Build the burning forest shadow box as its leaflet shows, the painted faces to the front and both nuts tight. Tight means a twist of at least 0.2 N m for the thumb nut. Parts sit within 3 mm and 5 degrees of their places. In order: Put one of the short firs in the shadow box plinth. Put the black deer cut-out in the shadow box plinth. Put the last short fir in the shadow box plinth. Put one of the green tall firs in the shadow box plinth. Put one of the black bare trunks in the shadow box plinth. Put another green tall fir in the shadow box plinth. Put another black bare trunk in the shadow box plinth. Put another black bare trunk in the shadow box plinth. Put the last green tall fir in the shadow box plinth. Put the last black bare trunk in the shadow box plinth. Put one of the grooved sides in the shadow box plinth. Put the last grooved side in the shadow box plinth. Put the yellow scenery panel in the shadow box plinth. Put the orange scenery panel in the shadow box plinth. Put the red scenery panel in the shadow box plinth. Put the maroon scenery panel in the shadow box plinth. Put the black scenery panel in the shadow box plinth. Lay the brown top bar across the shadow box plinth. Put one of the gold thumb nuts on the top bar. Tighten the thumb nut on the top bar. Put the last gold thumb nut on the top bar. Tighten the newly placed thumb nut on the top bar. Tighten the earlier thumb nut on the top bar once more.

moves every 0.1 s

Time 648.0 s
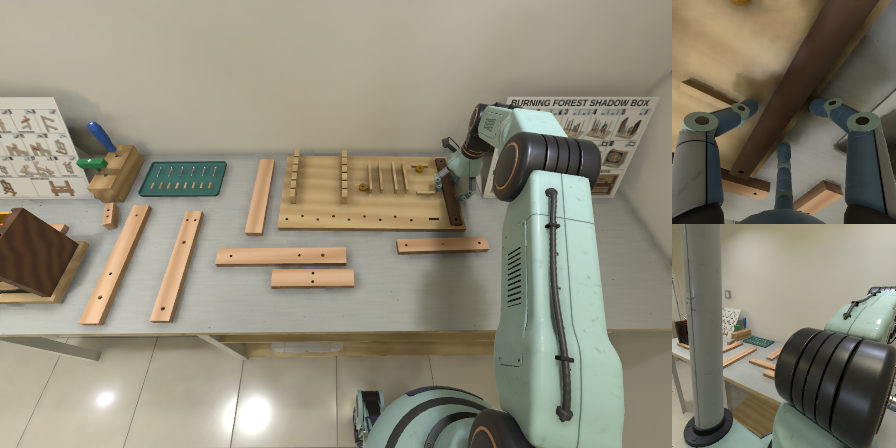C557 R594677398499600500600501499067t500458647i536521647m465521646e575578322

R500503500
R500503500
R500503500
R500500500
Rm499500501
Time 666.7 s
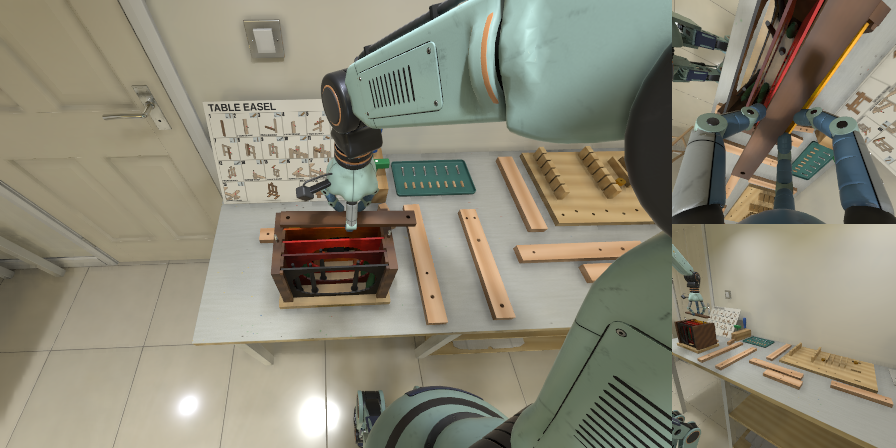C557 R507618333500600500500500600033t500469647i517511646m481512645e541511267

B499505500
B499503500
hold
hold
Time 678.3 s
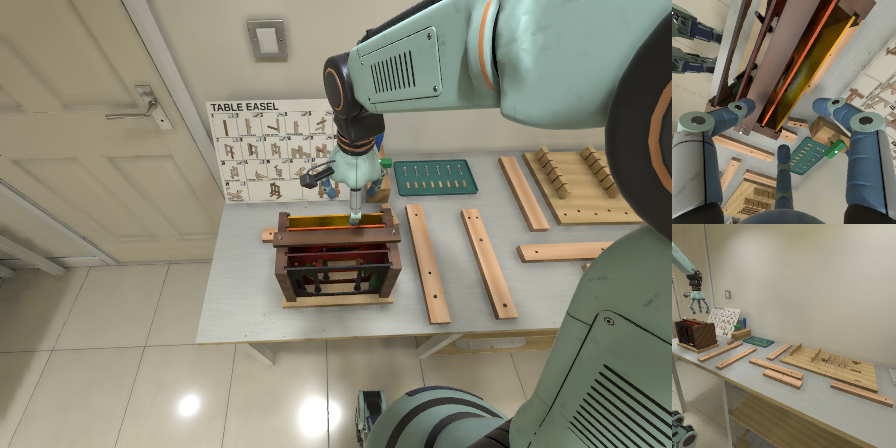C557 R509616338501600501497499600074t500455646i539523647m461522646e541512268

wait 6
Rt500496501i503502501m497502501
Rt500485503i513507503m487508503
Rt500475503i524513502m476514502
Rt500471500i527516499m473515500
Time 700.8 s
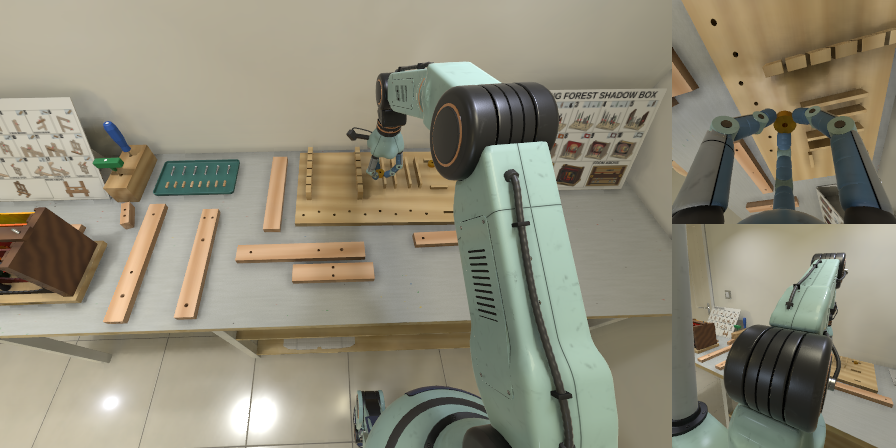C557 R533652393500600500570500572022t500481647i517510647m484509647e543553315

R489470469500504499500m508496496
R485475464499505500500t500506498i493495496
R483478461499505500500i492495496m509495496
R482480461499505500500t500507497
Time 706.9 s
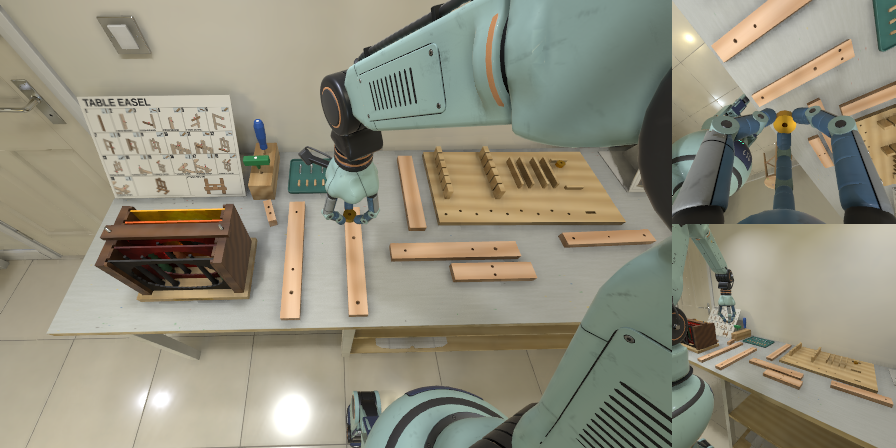C557 R508618332500600500585500552022t500481647i517509646m485509647e544511266

B498539501
B498538500
B498537500
B498536501
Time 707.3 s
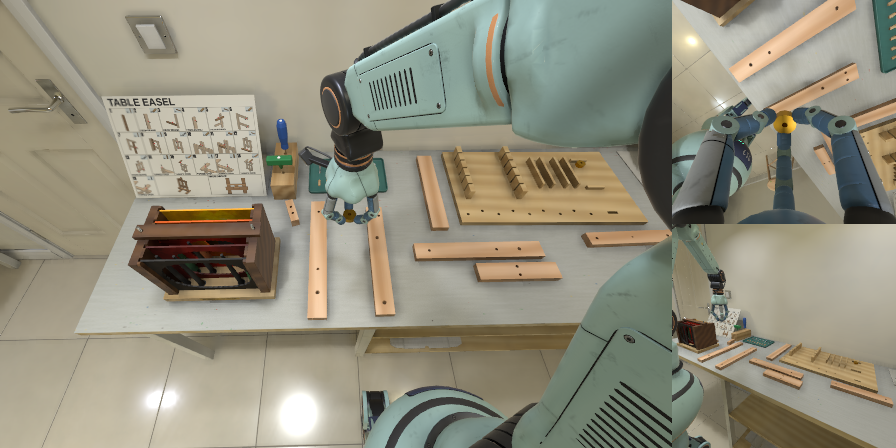C557 R508618332500600500585500552022t500481647i517509646m485509647e544511266

B498534501
B498533500
B498532500
B498532501
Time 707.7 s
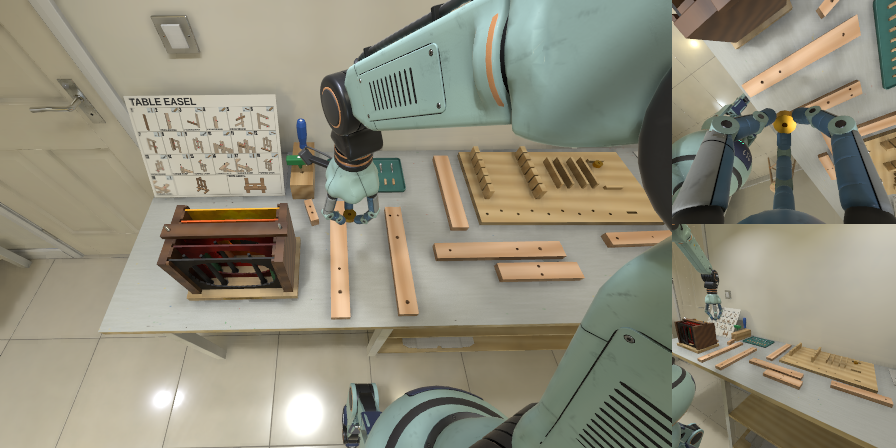C557 R508618332500600500585500552022t500481647i517509646m485509647e543511266

B498531501
B499528500
B499526500
B499525500
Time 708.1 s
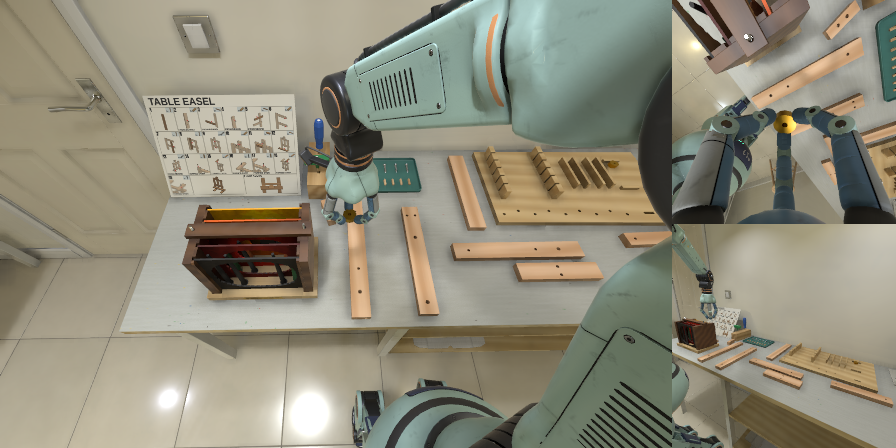C557 R508618332500600500585500552022t500481647i517509646m485509647e543511265

B499523501
B499522501
B499521500
B499518500
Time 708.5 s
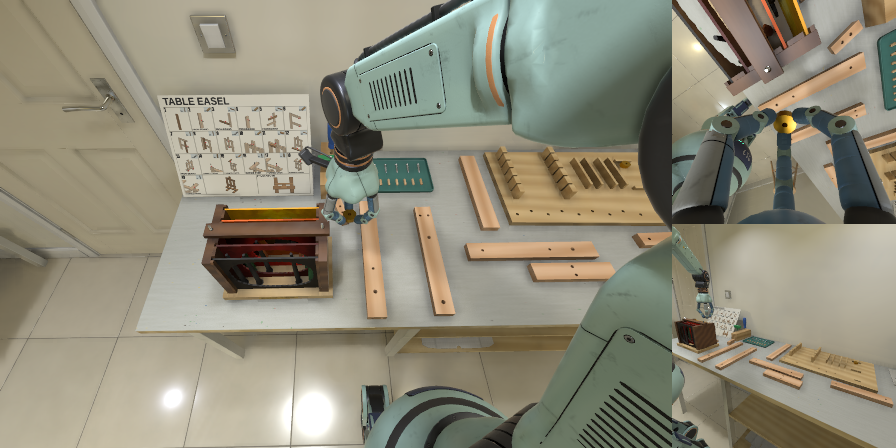C557 R508618332500600500585500552022t500481647i517509646m485509647e542511266

B499516500
B499514500
B499512500
B499510500
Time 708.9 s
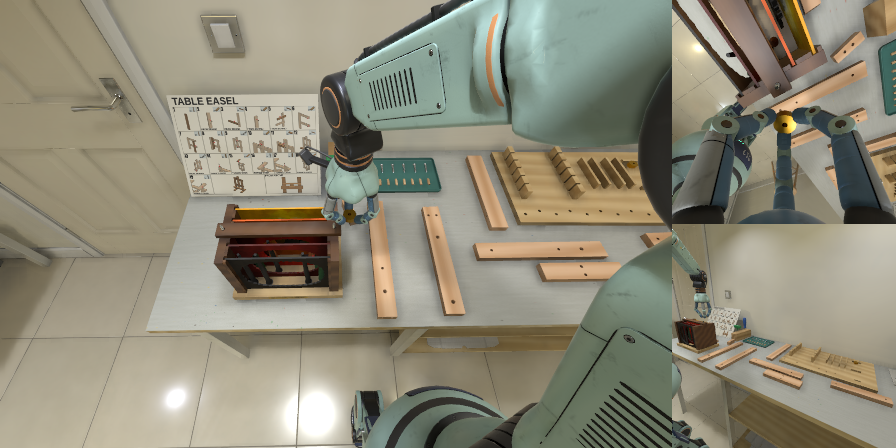C557 R508618332500600500585500552022t500481647i517509646m485509647e542511266

B500508500
B500506500
B500504500
hold
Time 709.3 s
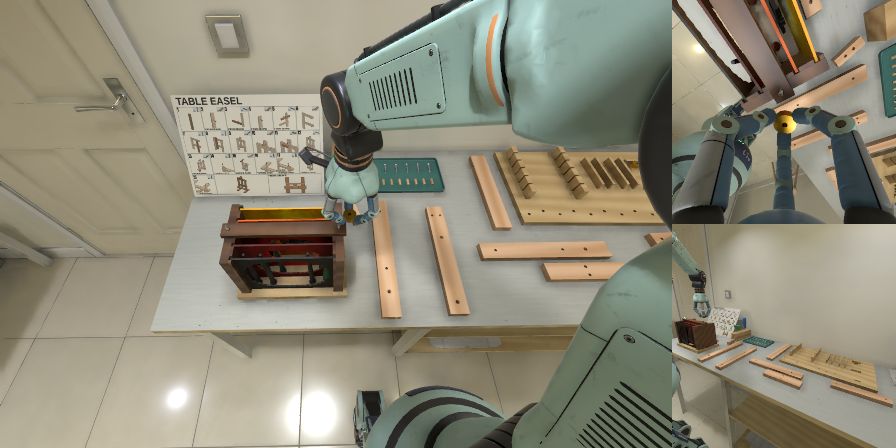C557 R508618332500600500585500552022t500481647i517509646m485509647e542511266

hold
hold
hold
Rt500505498i494497498
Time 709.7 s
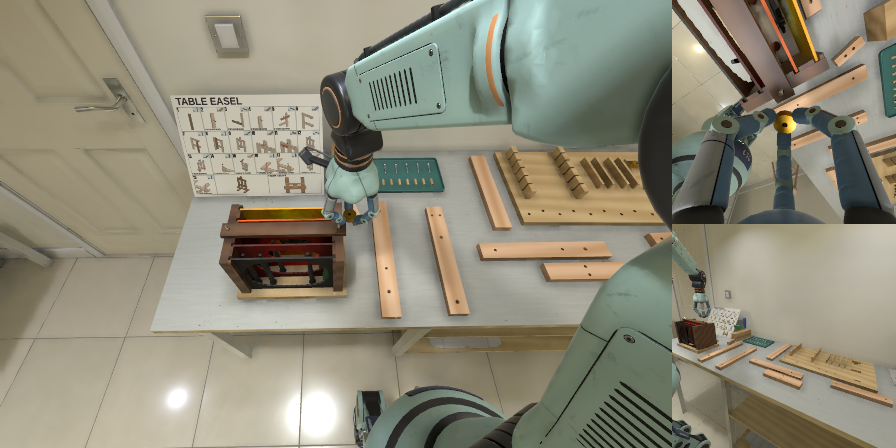C557 R508618332500600500585500552022t500481647i517509646m485509647e542511266

hold
hold
hold
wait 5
R499500500
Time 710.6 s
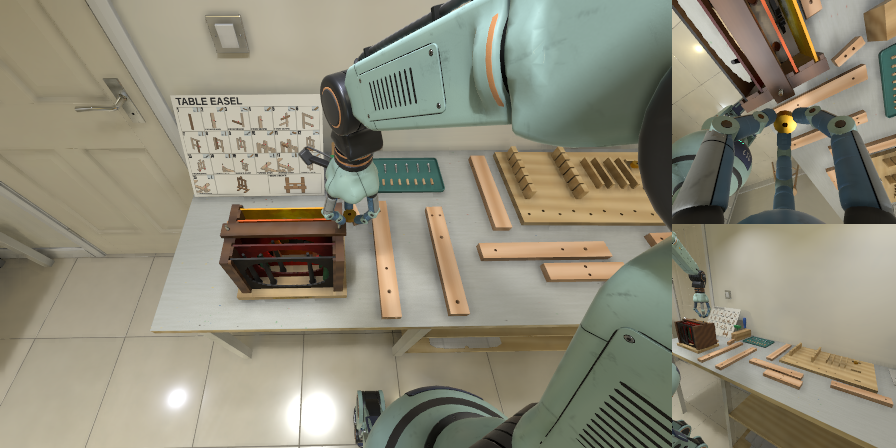C557 R508618332500600500585500552022t500481647i518509646m485509647e542511266

R498501501
R495503502
R493504502
R492503502
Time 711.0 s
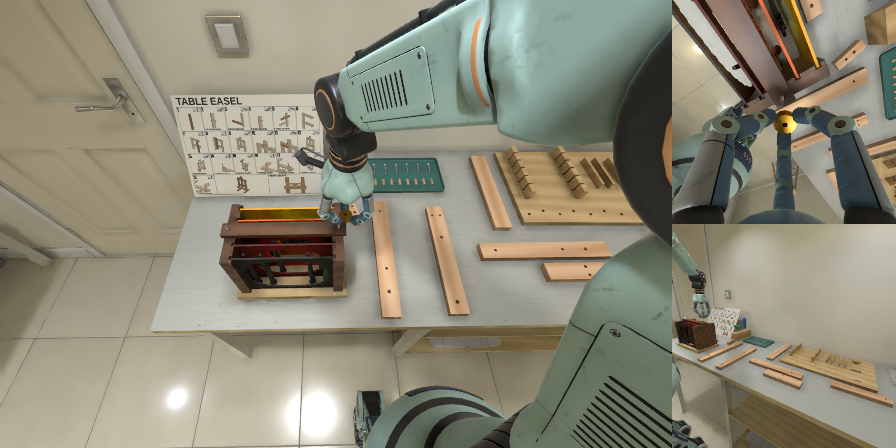C557 R506619333500600500585500552022t500481647i518509646m485509647e540511267

R492503502
R493505501
R495506501500500501500
R497506501
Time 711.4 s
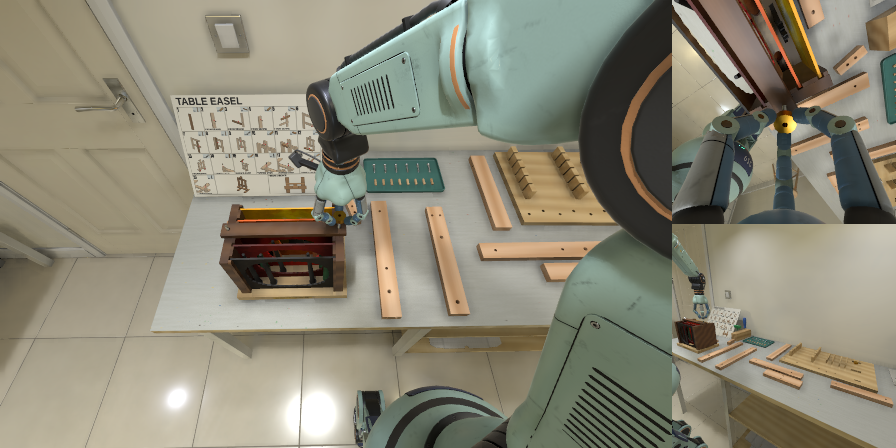C557 R503622333500600500585500552022t500481647i518509646m485509647e539513269

R499507501
R500506500m505497498
R501504500
hold
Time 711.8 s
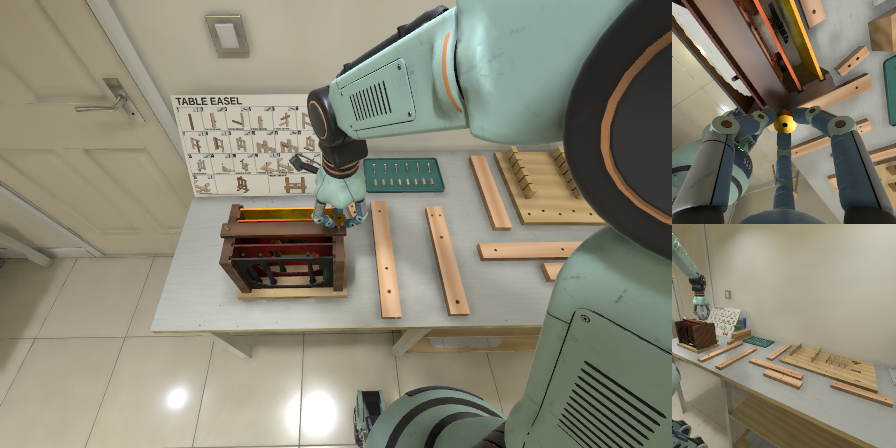C557 R503624333500600500585501552022t500481647i517509646m484509647e538513270

hold
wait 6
R499501499
hold
R499502500
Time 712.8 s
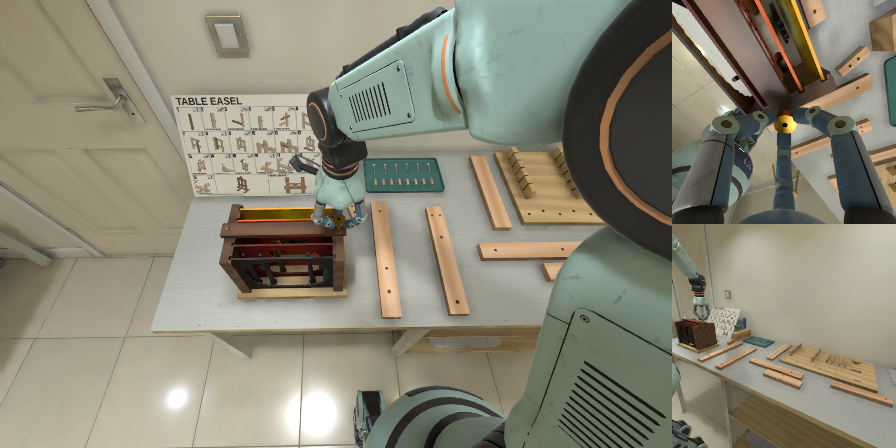C557 R503624333500600500585501552022t500481647i517509646m484509647e538513270

R499502500
R500502500
R501501500
R501501500
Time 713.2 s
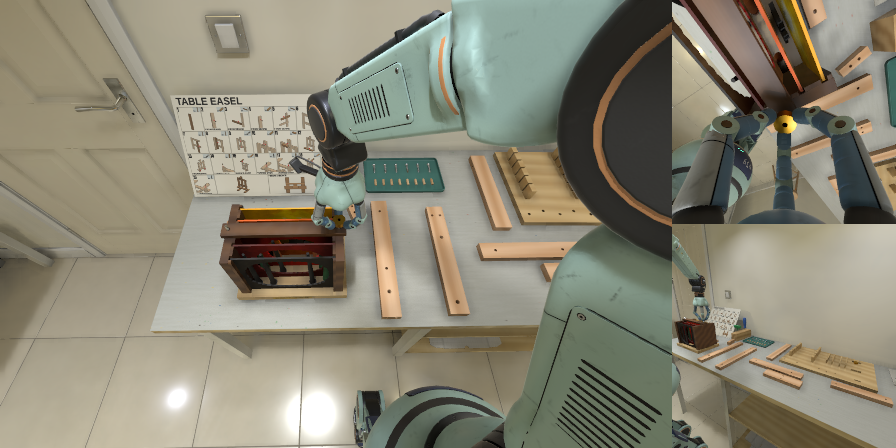C557 R503625333500600500585501552022t500481647i517509646m484509647e538513271

hold
R499501500
hold
R499501500
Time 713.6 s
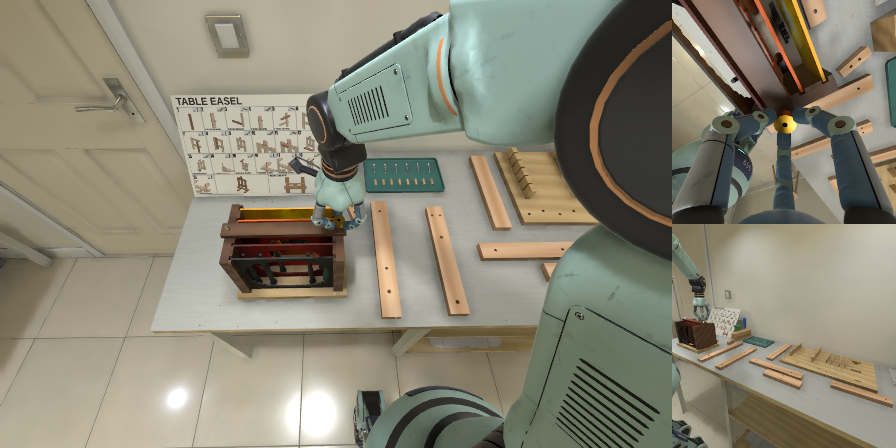C557 R502625333500600500585501552022t500481647i517510646m484509647e538514271

hold
R500501500
R500501500
R500501500
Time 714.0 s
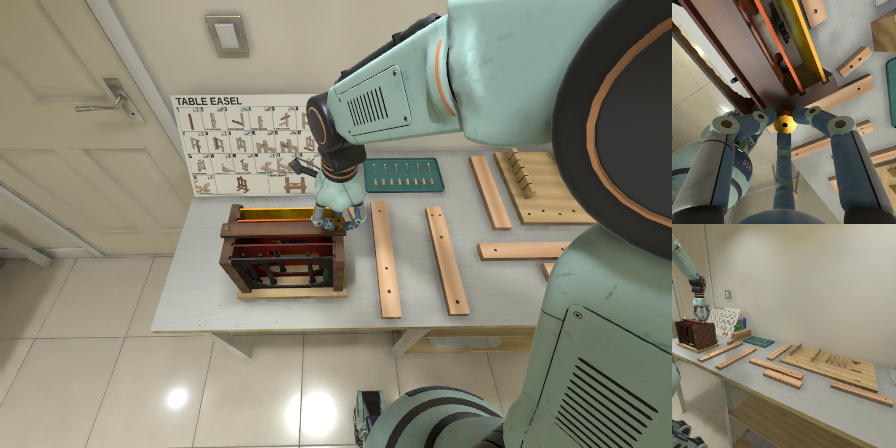C557 R502626333500600500585501552022t500481647i517510646m484509647e538514271

R501501500
hold
R500500499
Ri494496497
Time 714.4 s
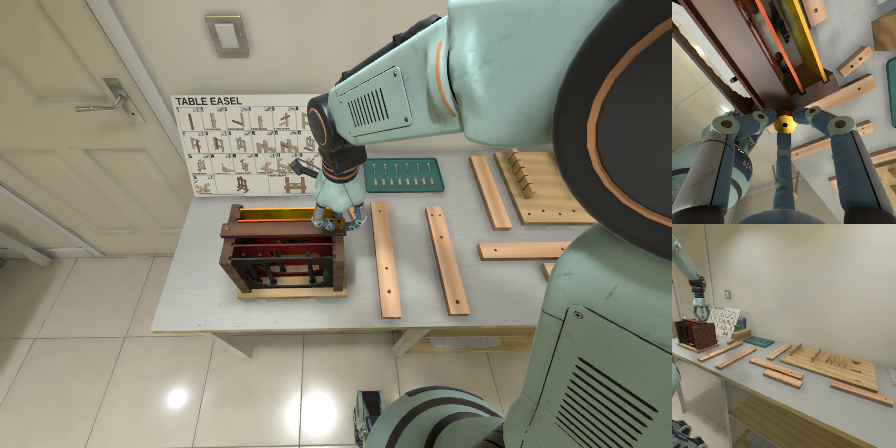C557 R503626333500600500585501552022t500481647i517510646m484509647e538514271

R500501500
hold
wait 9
R500500501
hold
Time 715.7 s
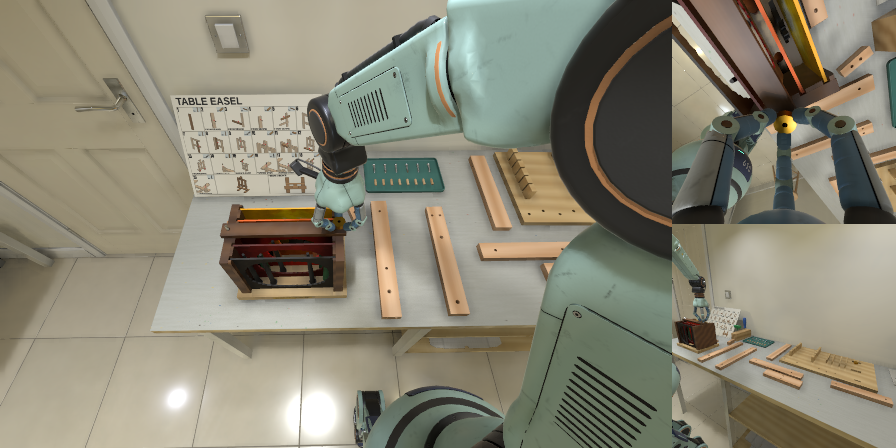C557 R503626333500600500585501552022t500481647i517509646m484509647e538514271

R500501500
hold
R500501500
R501501500
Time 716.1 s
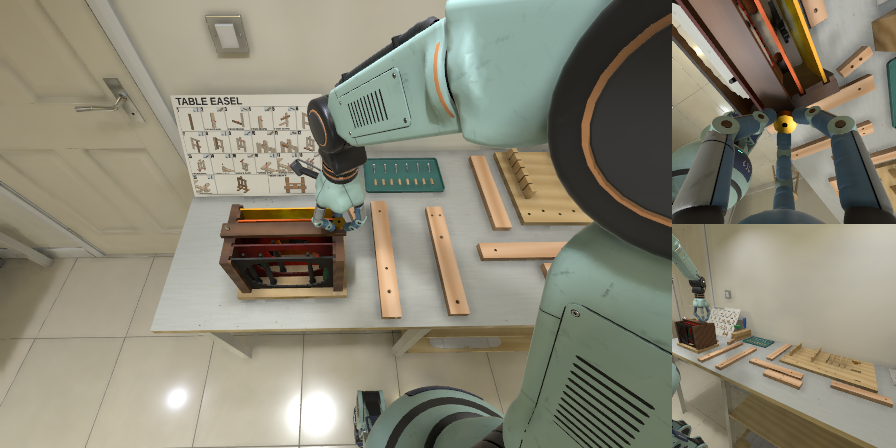C557 R503627333500600500585501552022t500481647i517509646m484509647e537514271

hold
R500500500
Rt500506498i493496497m507498497
hold
hold
Rm507497497
hold
hold
Rt501507497i492495496m508496496
Ri491495496
hold
hold
hold
Ri492496496m509495495
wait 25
R500499500500502500500
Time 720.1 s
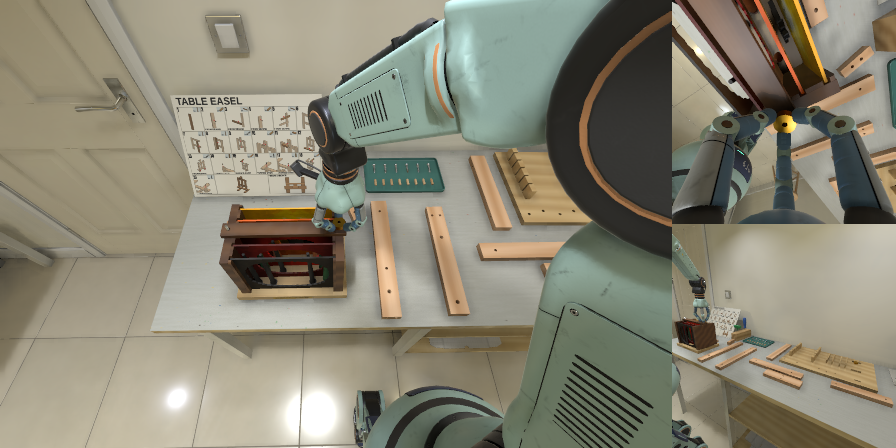C557 R503627333499600500585501552021t500481647i517509646m485509647e538514272

R500499500500508500500
R500499500500513500500
R500499500500515500500
R501499500500515500500
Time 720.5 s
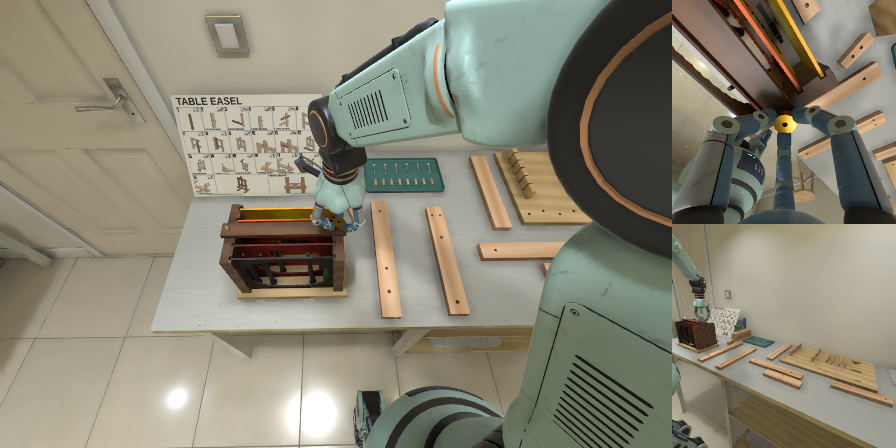C557 R503627333499600500592501540021t500481647i517509646m485509647e538514271

R501499500500515499500
R500500500500516499500
R500500501500516500500
R501499501500515500500t500506497i492498497m507495497
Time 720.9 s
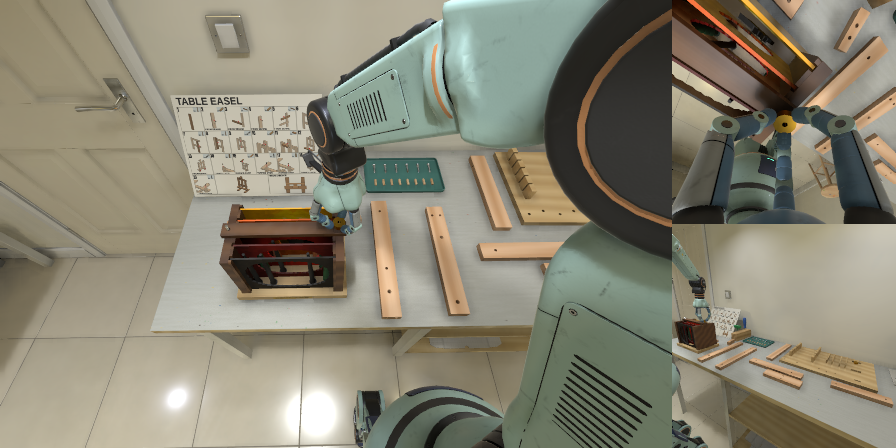C557 R503627333500600500599500515021t500481647i518509646m485509646e537514272

R501499500500515500500t500505498i493498498m506496498
R500499500500515500500t500506497i492498497m507496497
R501500500500516500500t500507497m508495496
R500500500500516500500i491497496m509495495
